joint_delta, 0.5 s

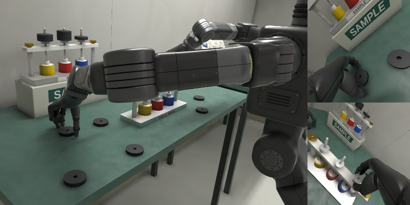R joints 96 37 -90 117 58 -75 72, 467 -62 1016, 2 4 -100, 97 23 3, 24, tips 14 26 124, 24 65 126, 6 66 125, -10 43 56, -22 42 51. L joints 84 63 -99 87 66 -40 35, 559 393 869, 0 0 -100, -100 2 0, 75, tips 15 -2 124, 24 -92 125, 6 -92 125, -10 -40 66, -21 -39 60. Torso joints 302. Base. Camera -119 847 1272, 55 -76 -35, -79 -61 9

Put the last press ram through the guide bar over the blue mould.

R501502481503488514510485t502517495i498490497m501493497r500500500l500500500 L503502501503501497499501t500499500i500500500m500501500r500500500l500500500 T498 B500500500
